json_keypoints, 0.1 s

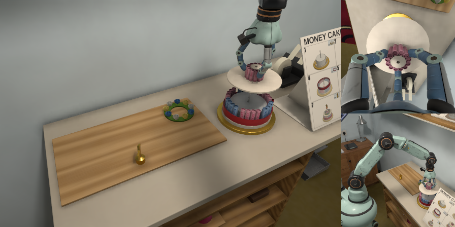R 396 -374 190, 1 -1 -100, 81 -59 1, 49, tips 0 -32 146, 28 16 146, -28 16 146. Base. Camera 70 250 552, 59 -50 -63, -66 -75 -3
{"arm": {"points": [394.7, -372.8, 309.5, 368.4, -353.4, 189.0, 424.0, -393.8, 190.0], "thumb": [0.0, -32.5, 145.9], "index": [28.3, 15.9, 146.1], "middle": [-28.0, 15.9, 145.9]}, "base": [0.0, 0.0, 0.000]}

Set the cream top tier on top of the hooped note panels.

{"arm": {"points": [394.7, -372.7, 304.6, 374.5, -357.8, 184.2, 418.1, -389.5, 185.0], "thumb": [0.0, -24.9, 143.5], "index": [19.0, 10.3, 143.1], "middle": [-18.2, 10.6, 142.5]}}
